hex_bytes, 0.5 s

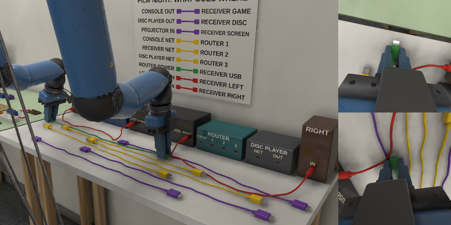R -15 408 932, 7 100 -4, -59 1 -81, 17. L -480 410 1280, -28 94 20, 59 0 80, 16. Base. Camera 426, 0 29 96, 100 0 0

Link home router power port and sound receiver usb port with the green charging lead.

7C480273E7FE81178CFFF7D88066B97C17FF8BBFFF800800800
